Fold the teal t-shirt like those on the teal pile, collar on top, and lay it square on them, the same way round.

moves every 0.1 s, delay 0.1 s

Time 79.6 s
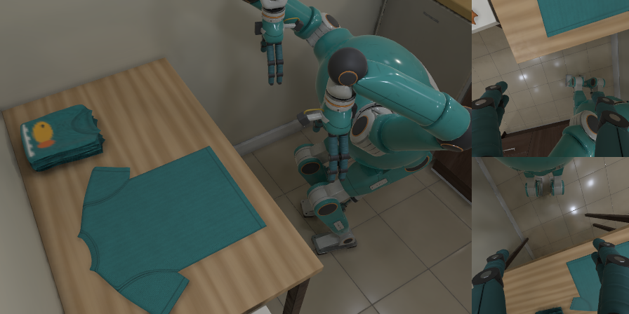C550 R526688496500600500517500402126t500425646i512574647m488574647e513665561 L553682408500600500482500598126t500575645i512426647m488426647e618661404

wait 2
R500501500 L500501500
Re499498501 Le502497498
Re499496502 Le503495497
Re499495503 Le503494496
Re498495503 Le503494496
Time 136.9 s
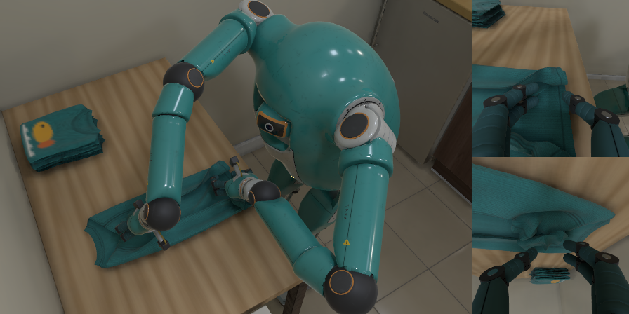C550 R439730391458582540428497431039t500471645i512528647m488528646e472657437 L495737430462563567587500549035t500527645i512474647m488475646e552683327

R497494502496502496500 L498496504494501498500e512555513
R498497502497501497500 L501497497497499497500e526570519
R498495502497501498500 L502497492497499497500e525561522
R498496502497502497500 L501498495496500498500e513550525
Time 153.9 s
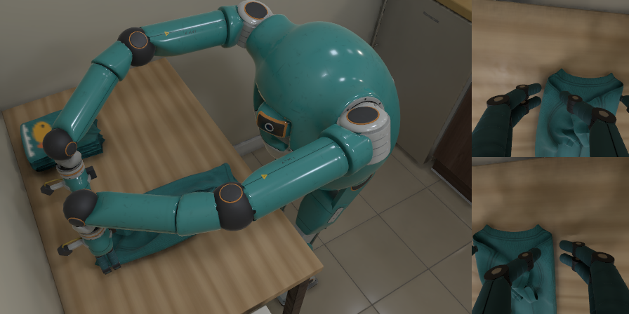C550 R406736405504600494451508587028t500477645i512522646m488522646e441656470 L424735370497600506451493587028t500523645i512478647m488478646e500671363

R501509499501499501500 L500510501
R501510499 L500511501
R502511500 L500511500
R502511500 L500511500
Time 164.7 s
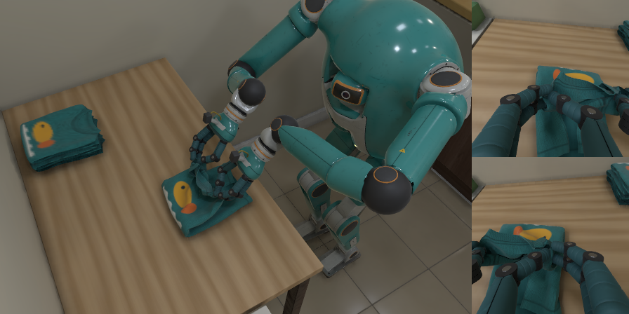C550 R477724438439567458447504584000t500492643i512509645m488508646e506723526 L492724410432567470456495589000t500505643i512495645m488492645e572667368

hold
R498501499
hold
hold
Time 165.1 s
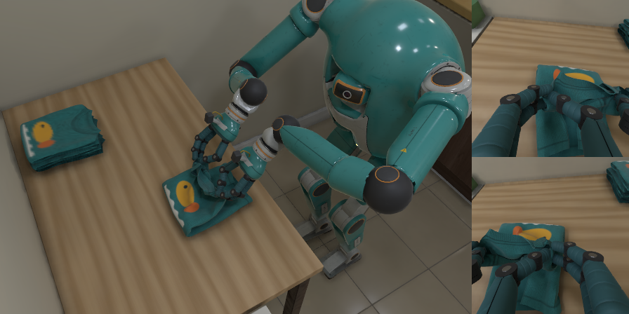C550 R477725438439567458447504584000t500492643i512509645m488508646e508723527 L492725410432567470455495589000t500505643i512495645m488492645e574667370

hold
hold
hold
R502501501499500502500 L502500501499500502500
R504502502497500505500 L504501502498500504500
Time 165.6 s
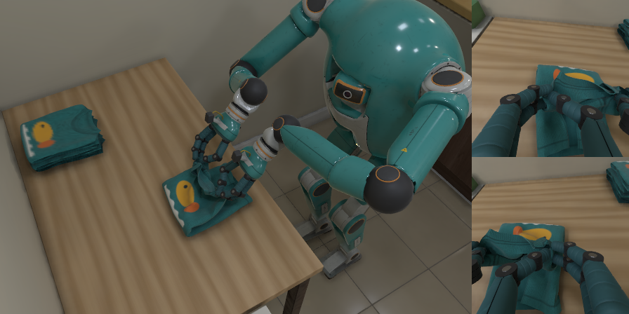C550 R478725438439567458447504584000t500492643i512509645m488508646e508723527 L492725411432567470456495589000t500505643i512495645m488492645e574667370

R505503503496500507500 L505503503497500505500
R505503503495500508500 L505503503496499506500
R506505503495500509500 L507504504496499507500
R506505503494500510500 L507505504495499507500e497508503
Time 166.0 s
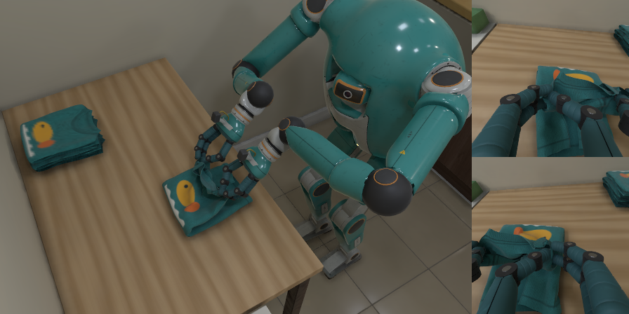C550 R479726439433558454446504584000t500492643i512509645m488508646e511726532 L494725412428560467455496589000t500505643i512495645m488492645e574669370

R506505503494500510500 L506506503495499507500e490491508
R505506503495500509500 L505506506496500506500e478466517
R504507503495500509500e514514512 L505506505496500506500e467447532
R505508504494500510500e523520514 L507508502495499507500e459442550
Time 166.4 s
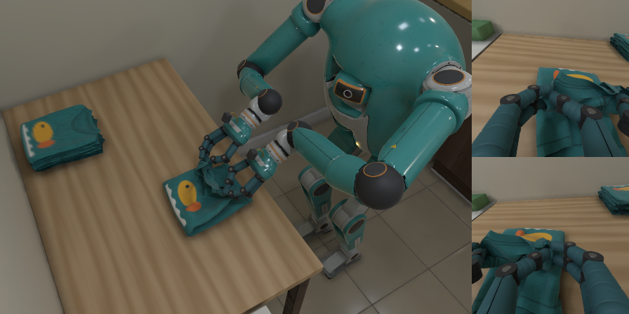C550 R482727440425544450446503584000t500492643i512509645m488508646e515730538 L497727413422550463455497589000t500505643i512495645m488492645e570665374

R506507503493500512500t500510495e529521515 L507507500495498508500e462456558
R507510503493500512500e532520515 L507508500494498509500e468479554
R507511503493500512500t500510496e533519514 L506510501494498508500e475499545
R505511503494500511500e533517512 L506512502495498508500e481510536
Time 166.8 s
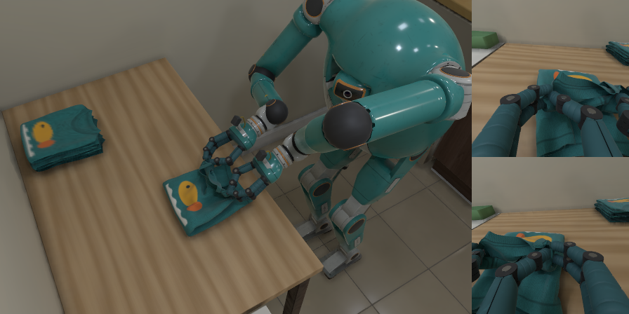C550 R484731442419527447445502584000t500492643i512509645m488508646e526738543 L499730414417537459455498589000t500505643i512495645m488492645e554647396

R504511502494500510500e533514510 L505512502496499508500e485515530
R504510502494500509500e528511508 L505511502496499507500e489518522
R504511502495500508500t500510495i500490496m500491496e524509506 L504510502496499506500e492519515
R503509501496500507500e520507504 L503509502497499504500e495517510
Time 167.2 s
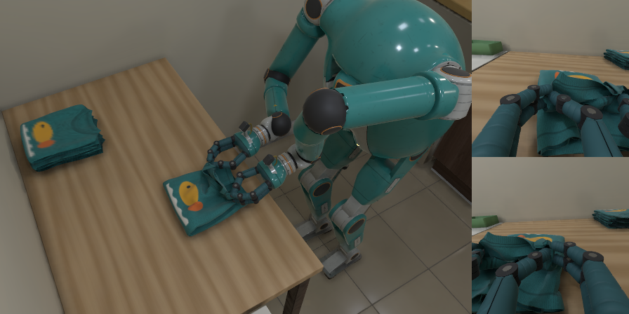C550 R486735443417509445445501584000t500493643i512509645m488509646e540744547 L501735415414524456454499589000t500505643i512495645m488492645e547653409

R502507501497500506500e516504502 L502507501498499503500e497513508
Re509502501 L502504501499500502500
R501501500 L501501501499500501500
hold
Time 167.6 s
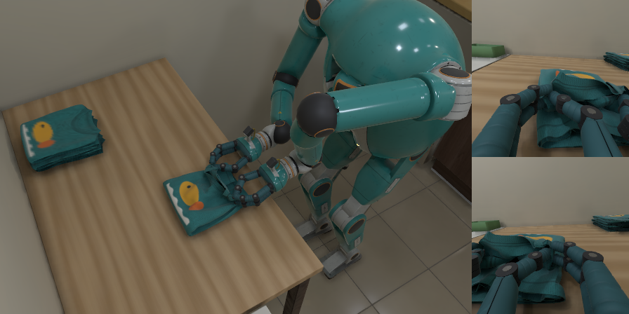C550 R487738443416500445445500584000t500493643i512509646m488509646e547747548 L502737415413518454453499588000t500505643i512495645m488492645e545659413

hold
Rt500509496i500491497m500492497
Rt500508497i500492497m500493497e503501500 Lt500494497i500504498m500507497
Rt500507497i500493497e507502500 L500500499t500502501i500499501m500502500
R500501501t500505498i500495498m500496498e510503500 L501500499t500506502i500495502m500498501
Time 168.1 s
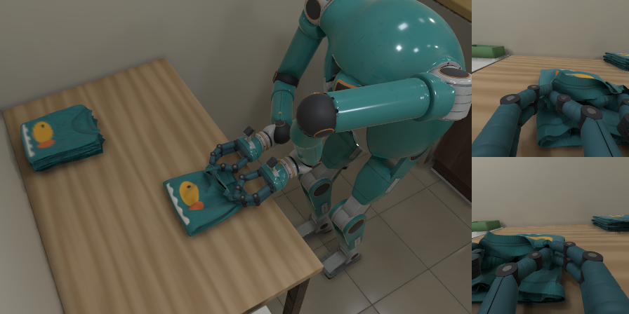C550 R487738443416500445445500584000t500492644i512509646m488509646e547747548 L502737416413517454453500588000t500505643i512495645m488492645e545659413

Rt500498501i500500499m500501500e511503499 Lt500509502i500492502m500496501
R500500501t500494502i500504501m500504501e510503500 L501500500t500509502i500492502m500496501
R501499501t500492502i500506501m500506501e509502500 L501500500i500495500m500496500
R501500502t500492501e507501501 L502500501t500502500i500498500m500498500
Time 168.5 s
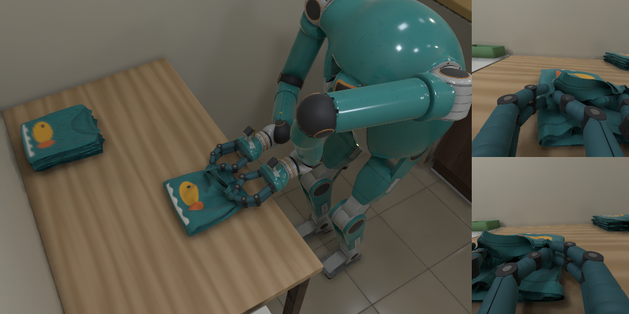C550 R487738443416500445445500584002t500490644i512510646m488510646e552748548 L503737415413517454453500588007t500513645i512488647m488489647e545659413

R502500502t500495500 L503500501501500499500t500501500i500499500m500498500
R503501503t500498500 L504500501501501498500i500499500
R505500504t500499500i500501500m500501500 L505500502501501498500t500501500m500498500
R506500505i500501500 L507501503502500498500i500499500m500499500
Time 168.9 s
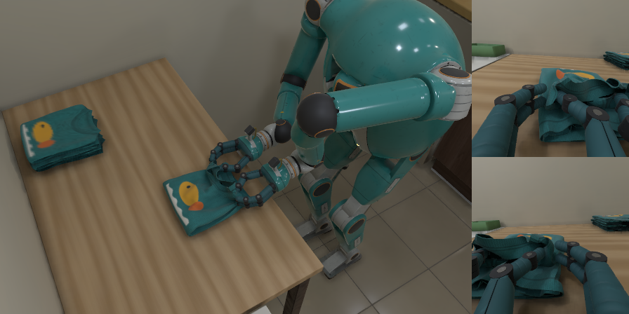C550 R488738444416500445445500584015t500483645i512515647m488515647e554748548 L504737416413519455454500589012t500515646i512486647m488486647e546658413

R507500505i500501500m500501500 L508501504502500497500t500502500i500498500m500498500
R507500505 L509500504502500497500t500501500
R508500506501500498500t500499500i500502500m500502500 L509499504502500497500t500502500i500498500m500498500
R509498508503500494500 L510498503503500495500t500501500
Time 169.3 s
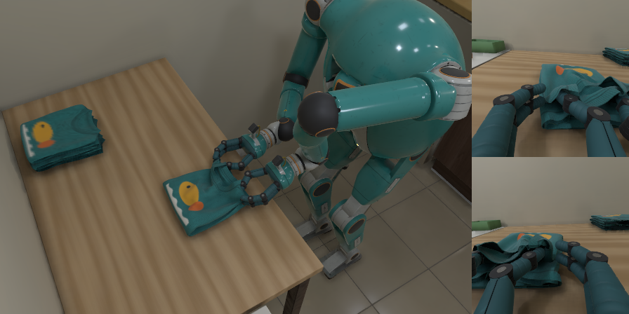C550 R491738446416500445445500584016t500483645i512516647m488516647e557748550 L508738417414524455454499589015t500517646i512485647m488484647e546657412

R510496509505500491500t500498500m500502500 L511496503504500492500t500502500i500498500m500498500
R510494509506500490500e496499504 L513494504505500491500
R510492509507499489500e494499501 L514493504505500491500i500498500
R508491508507499489500e494500497 L511492504505500492500t500501500
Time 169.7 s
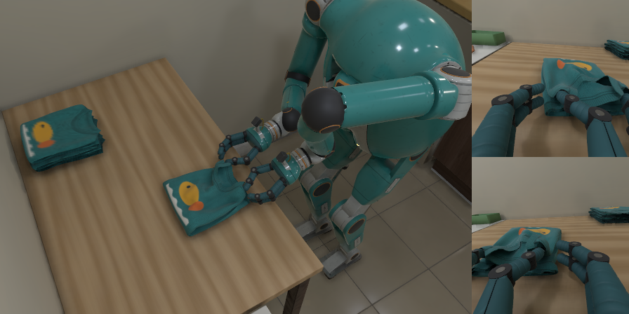C550 R495737450417511446445501584019t500481646i512517647m488518647e557748553 L512737419416533457454499589018t500518646i512483647m488483647e547651409

R506491506506500489500e494500491 L507491503505500492500
R503491503506500489500e491500485 L504491500504500492500
R500491500507500489500e489500479 L501491499504500492500
R499491500507500489500e488500475 L500491499505500492500
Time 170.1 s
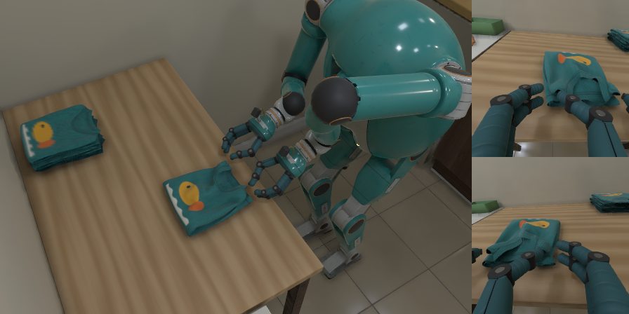C550 R498733453422532447445502583020t500481646i512518647m488518647e554748550 L516733420422548460454498589020t500519646i512482647m488482647e551642406

R499489499506501489500e487498472 L499489499505501493500
R498488499506501489500 L498489498504501493500
R497487499506500489500 L498488498504500493500e517480484
R497488498506500489500 L497488498504500493500
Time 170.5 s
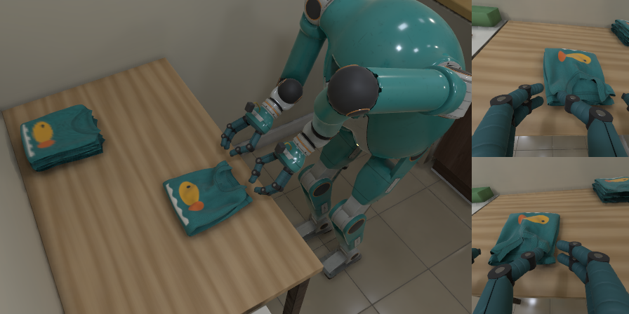C550 R498729453428550451446503584020t500481646i512518647m488518647e549748538 L516729419427559464454498589020t500519646i512482647m488482647e557631401

R496487497506500490500 L496488497504500493500
R494488497506500490500 L495488496504500493500e520486483
R493486497506500490500 L494486496504501494500e521490480
R492486497506501491500 L494487496504501494500e520491482
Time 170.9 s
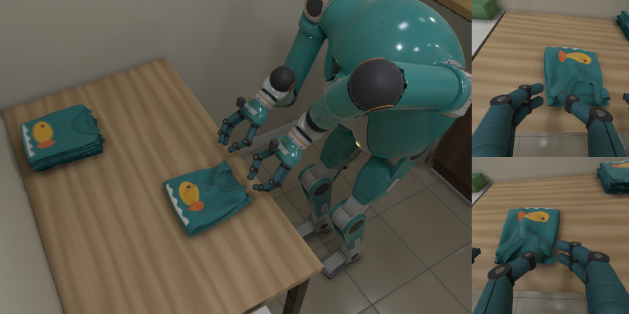C550 R496724452437564456446505584020t500481646i512518647m488518647e542744524 L515724418434568468454497589020t500519646i512482647m488482647e565624395

R492485496505501492500e490486467 L492485496504500495500e517488490
R495495499e498494478 L496495497
R499496499501500499500
hold
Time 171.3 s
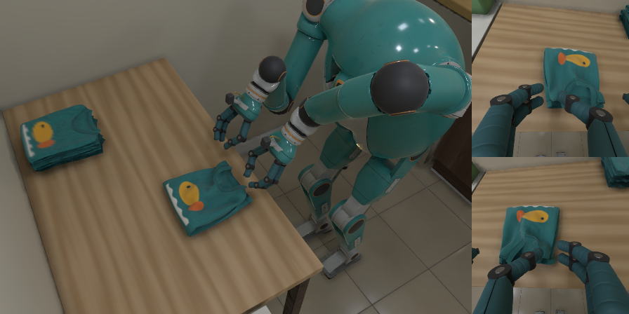C550 R494719451445574461447505584020t500481646i512518647m488518647e538739512 L512719417439574472454496589020t500519646i512482647m488482647e572620390

R499500500500500500500
hold
hold
R500500501501498502500t500499500i500502500m500501500 L498500500500500498500m500499500
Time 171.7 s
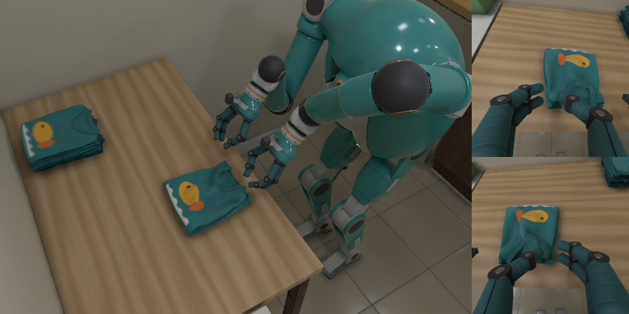C550 R493719451445574461447505584020t500481646i512518647m488518647e538739512 L512719417439574472454496589020t500519646i512482647m488482647e572620390

R499500502502496503500t500498500i500503500m500502500 L496500500501500497500t500501500i500499500
R499501503503495504500 L494500500501500498500
R499501504504494505500t500498500i500502500m500502500 L493500500501500497500t500502500i500498500m500498500
R498501505504493506500 L493501501502500496500i500499500
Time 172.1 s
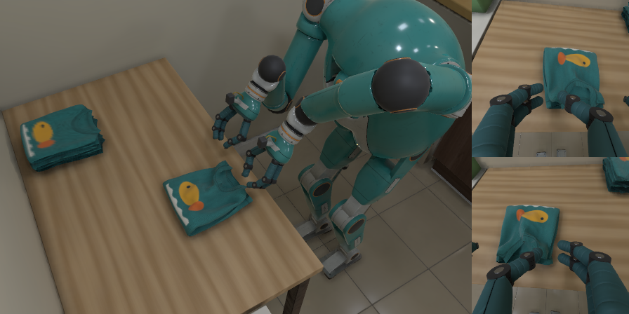C550 R493719451444573461442500582023t500479646i512520647m488519647e537739514 L511719417441576472454496589022t500520646i512481647m488481647e572619390

R498501505504492507500t500497500i500503500m500503500 L492500501502500496500i500498500m500498500e500502498
R498501505504492507500 L492500500501499496500t500501500i500499500
R497500505505491507500t500497500i500503500m500503500 L492501500502499496500t500501500i500498500m500498500
R497501505506490508500 L491501501502500496500t500501500
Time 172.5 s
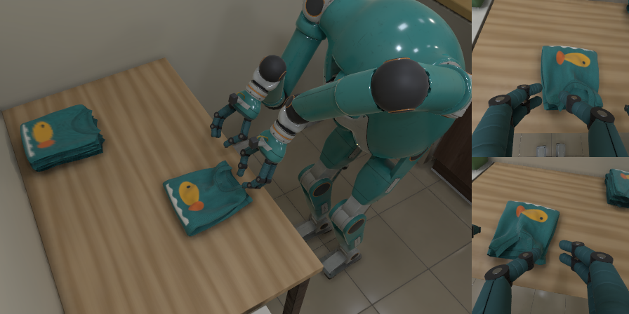C550 R492720454442570459434489574028t500477646i512522647m488522647e534740520 L508719417446580474453497588025t500522646i512479647m488479647e571620390

R497501506506490509500t500497500i500503500m500504500 L490501500502500495500t500502500i500498500m500498500
R497501506506490509500 L490502501502500494500
R497501506506489509500t500497500i500503500m500503500 L490502502502500494500t500502500i500498500m500498500
R496501507506488509500t500497500i500503500m500503500 L489502501502499494500
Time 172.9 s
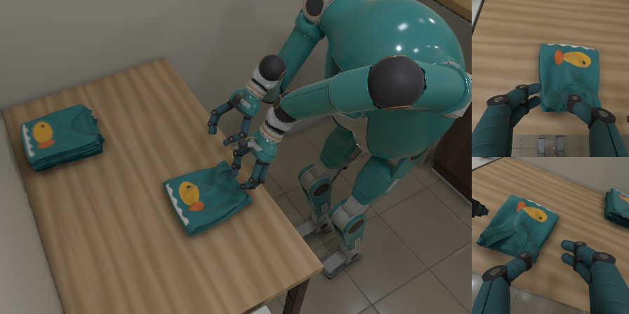C550 R491720456439566456426473562034t500474646i512525647m488525647e531740528 L504720418453585476453498588028t500523646i512478647m488478647e570620392

R496502507507488510500t500497500i500503500m500503500e489496527 L489502501503499494500t500502500i500498500m500498500e493502507
R496501507507488511500t500497500i500504500m500503500 L489503502503499494500
R497501508507487510500t500497500m500503500 L489503503502500494500t500502500
R497502508507487510500t500496500i500504500m500504500 L489504503502500494500
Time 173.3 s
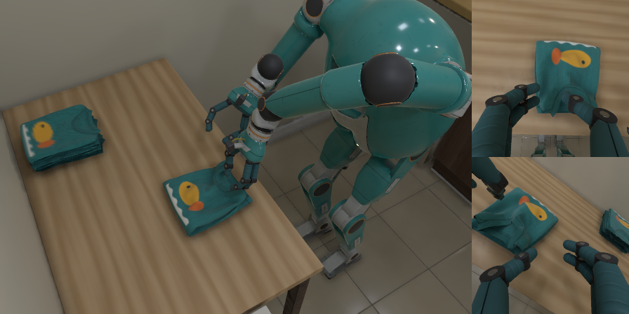C550 R489720459438561452422456545041t500470646i512528647m488529647e526738539 L499721418461590479451499587032t500525646i512476647m488476647e567621395

R496501508507487511500 L489504502503500494500t500502500i500498500m500498500
R496501508507487511500t500496500i500504500m500504500 L489505503503500494500
R496501508507487511500 L489506504503500495500t500502500i500498500m500498500
R496500508507487511500t500496500i500504500m500504500 L489508505504500495500
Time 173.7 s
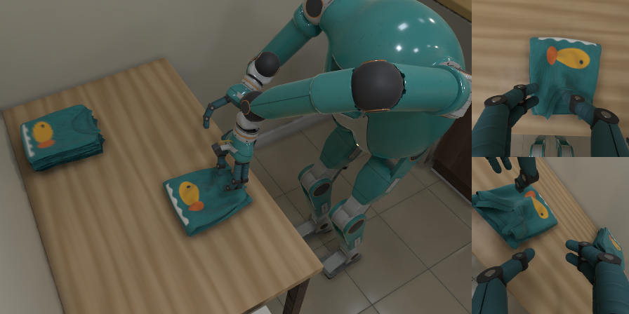C550 R488721462438557446424440523048t500467646i512532647m488532647e523735551 L494723420470594482451501587036t500527646i512474647m488474647e563625396

R496501508507488510500 L489508505504500494500t500502500i500498500m500498500
R496502507507488510500t500496500i500504500m500504500 L490508505503500494500
R496502507507488510500e492483527 L491509504503500495500
R496501507507488510500t500496500i500504500m500504500 L491509503503500495500
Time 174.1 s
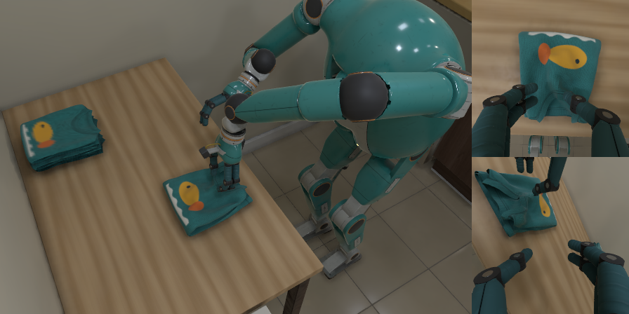C550 R486721465440554441432427502056t500463646i512536647m488536647e520730563 L490727422478597487451500587039t500529646i512472647m488472647e559632397

R496501507506489510500i500504500 L493508502503500495500
R496501507506489509500t500497500m500504500 L495508502502500496500
R497501506506490508500t500496500i500504500m500504500 L497508501501500498500
R497501506505490508500t500497500 L497507501501500499500
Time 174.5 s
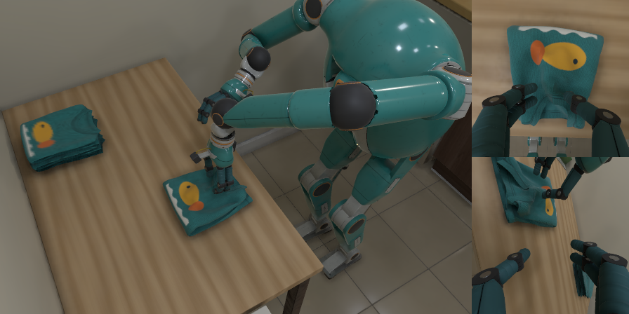C550 R484722468443551436445418483063t500459646i512540647m488539647e518723574 L487731423485599491451500587040t500529646i512472647m488472647e555639398

R497501505505490508500t500497500i500503500m500503500 L498507501501500499500
R497501505505492507500 L498506501501500499500
R497500505505493506500t500498500i500502500m500502500 L498506500
R498500504504493506500t500498500 L499506500500500499500
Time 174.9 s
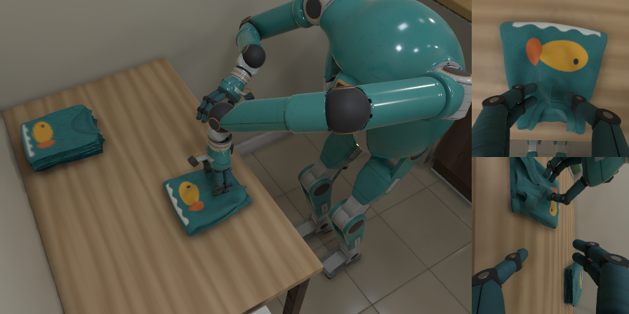C550 R483722470446550432458414470070t500456646i512543647m488543647e517716581 L486733424487599493451500587040t500529646i512472647m488472647e554642399

R498500504503493506500t500498500i500502500m500502500 L499505500
R498501504503494505500 L500504500
R499501503503496504500 L500504500501500500500
R500500501502498502500
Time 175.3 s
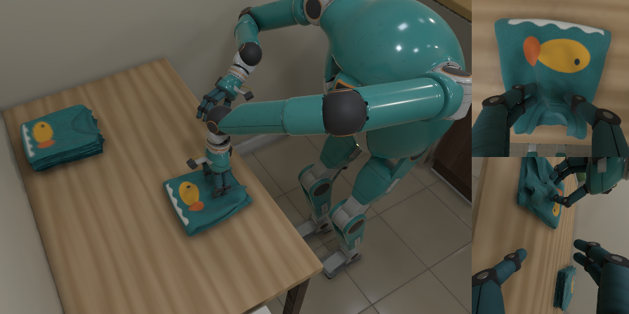C550 R482722472449550430468413462073t500454646i512544647m488544647e516710586 L486736424488599493451500587040t500529646i512472647m488472647e553644399

R500500500
hold
hold
L500501500
L500504500
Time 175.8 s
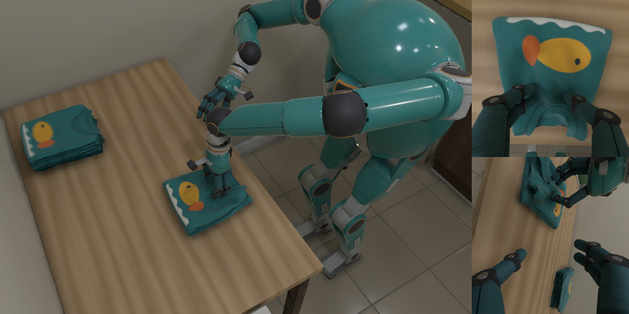C550 R482722472449550430471413459074t500454646i512545647m488545647e515709587 L486736424488599494451500587040t500529646i512472647m488472647e553645399

L500506500
L500506500
L501506500499500500500
L501506500
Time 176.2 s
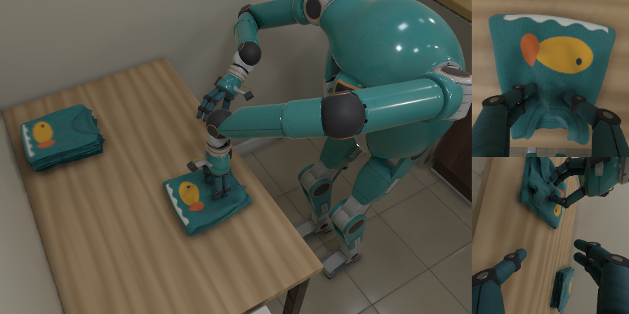C550 R482722472449550430471413459074t500454646i512545647m488545647e515709587 L486738424488599494451500587040t500529646i512472647m488472647e553646399

L500506500
L499506499e498501503
L500505500
L500505500m500500499
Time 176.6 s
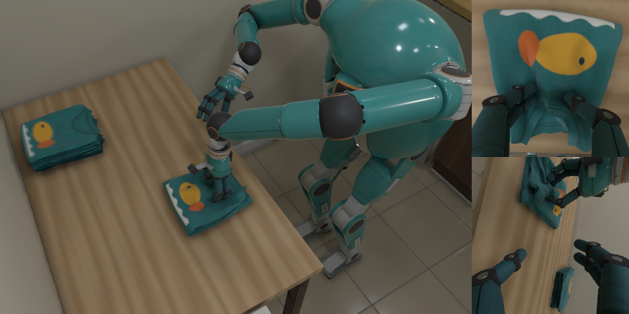C550 R482722472449550430471413459074t500454646i512545647m488545647e515709587 L486741424488599493451500587040t500529646i512472647m488472647e552647400

L500505500
L500507500
L500500500
hold
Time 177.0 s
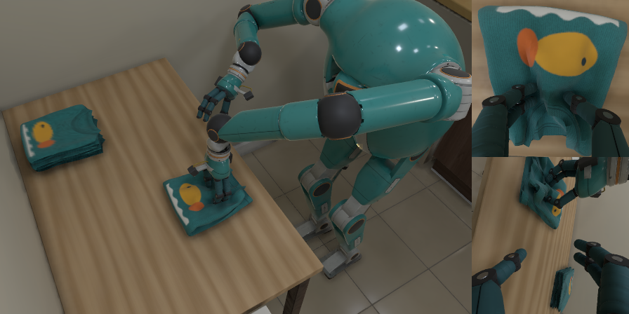C550 R482722472449550430471413459074t500454646i512545647m488545647e515709587 L486743424488599493451500587040t500529646i512472647m488472646e552648400

hold
Lm500500501
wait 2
Lt500501499
hold
L499501500
L499502500
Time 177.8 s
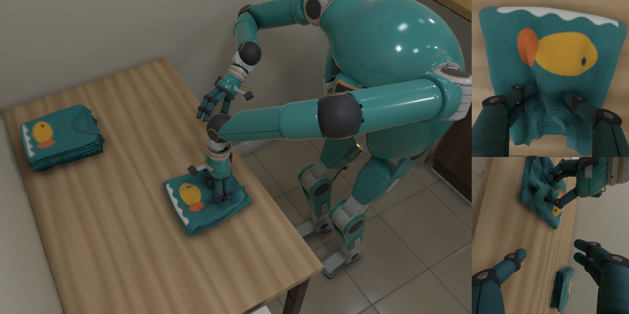C550 R482722472449550430471413459074t500454646i512545647m488545647e515709587 L486742424488599493451500587040t500529645i512472647m488472647e552647400

L500502500
L502502501t500500501
L503502502
L505502503
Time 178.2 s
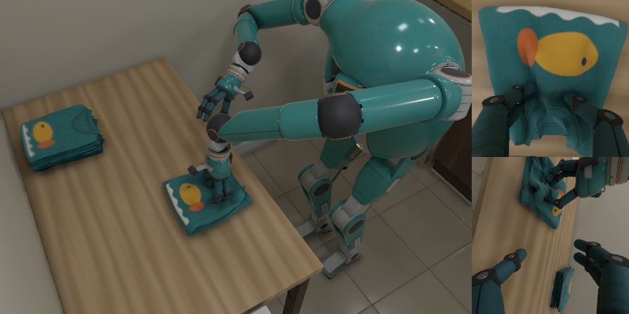C550 R482722472449550430471413459074t500454646i512545647m488545647e515709587 L486742424488599493451500587040t500529645i512472647m488472647e552647400

L507502504
L508503504
L508503504
L508503504
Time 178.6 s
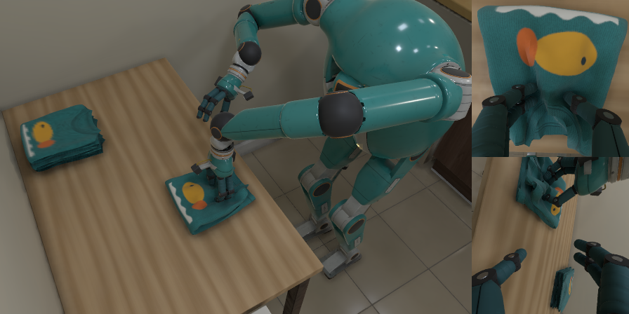C550 R482722473449550430471413459074t500454646i512545647m488545647e515709587 L488742425488599493451500587040t500529645i512472647m488472647e552646400

L508503504
L507503504
L506503503
L504503502
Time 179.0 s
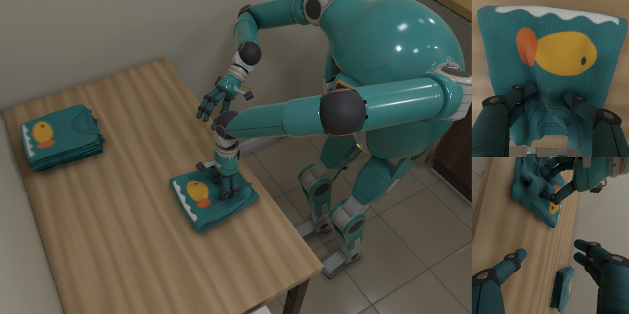C550 R482722473449550430471413459074t500454646i512545647m488545647e515709587 L491743427488599493451500587040t500529645i512472647m488472646e553644400

hold
hold
L503503501
L505503503m500499501
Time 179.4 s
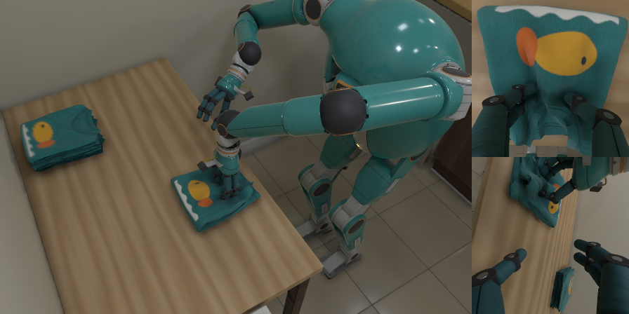C550 R482722473449550430471413459074t500454646i512545647m488545647e515709587 L492743427488599493451501587040t500529645i512472647m488472646e553644400

L507503504
L508503505
L509503505
L510503505m500498501
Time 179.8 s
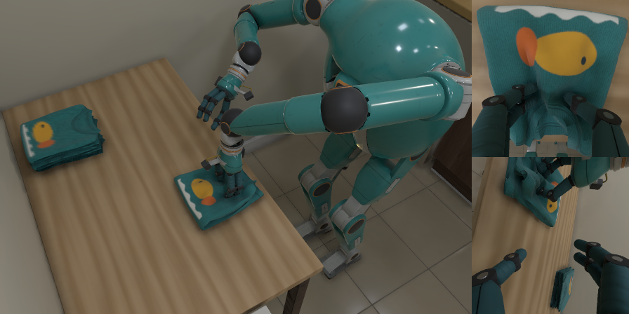C550 R482722472449550430471413459074t500454646i512545647m488545647e515709587 L494743429488599493451500587040t500529645i512472647m488472647e553643400

L511504505
L512504506
L512504506
L512504506
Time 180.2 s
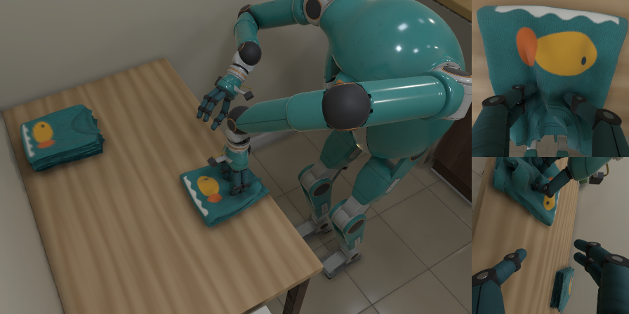C550 R482722472449550430471413459074t500454646i512545647m488545647e515709587 L498743431488599493451501587040t500529646i512472647m488472647e554640400

L512504506
L512504506
L512504506
L512504506
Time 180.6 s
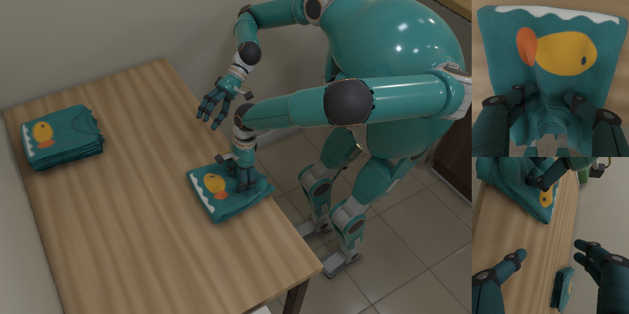C550 R482722473449550430471413459074t500454646i512545647m488545647e515709587 L503743433488599492451501587040t500529645i512472647m488472647e554638400

L511504506m500497501
L510504506
L510504505
L509504504
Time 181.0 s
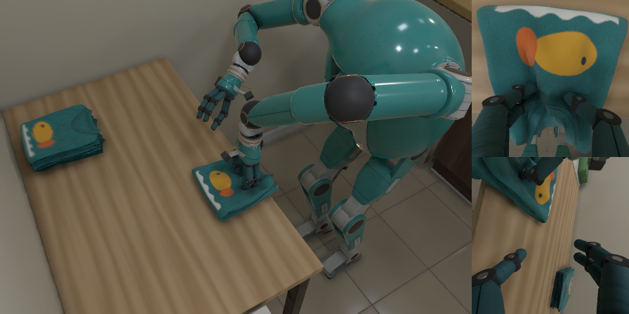C550 R482722473449550430471413459074t500454646i512545647m488545647e515709587 L507743436488599493451501587040t500529645i512472647m488472647e555636400

L507504503
hold
hold
hold
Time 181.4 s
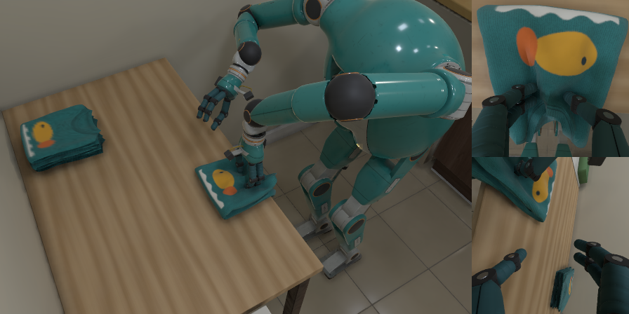C550 R482722473449550430471413459074t500454646i512545647m488545647e515709587 L508743437488599493451501587040t500529645i512472647m488472647e555636401

hold
Lm500498501
hold
hold
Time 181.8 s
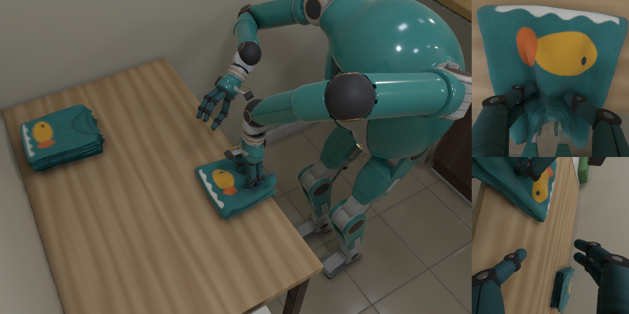C550 R482722473449550430471413459074t500454646i512545647m488545647e515709587 L508743437488599493451501587040t500529645i512472647m488472647e555636401

hold
hold
hold
L502500500
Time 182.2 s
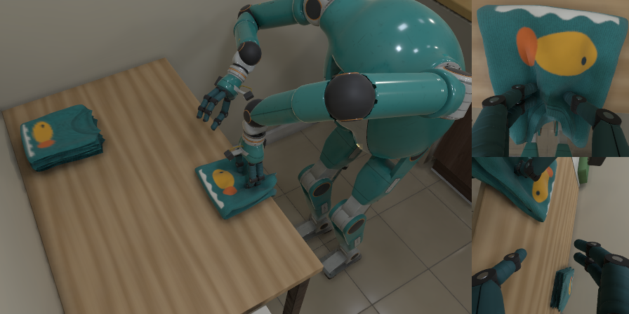C550 R482722473449550430471413459074t500454646i512545647m488545647e515709587 L508743437488599493451501587040t500529645i512472647m488472647e555636401

L502495500t500501501i500499500
L501489500t500502500
L500484500t500502500i500498499m500497500
L500479500m500499500
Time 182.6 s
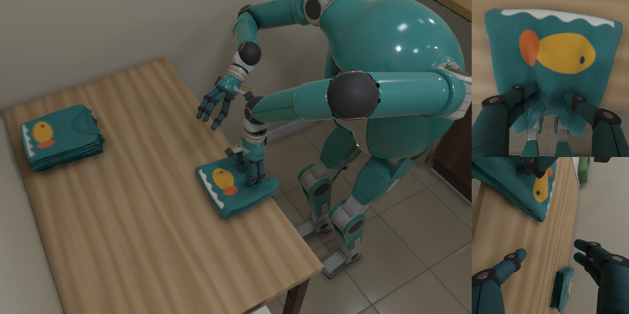C550 R482722472449550430471413459074t500454646i512545647m488545647e515709587 L509739437488599493451501587043t500530646i512471647m488470647e556634400

L500476499500500501500t500503500i500497500m500498500
L502473494500500506500i500497500m500499499
L506471489500501511500t500503499i500496500m500497499
L510470481500502513500t500505500i500495500m500495499e532470484
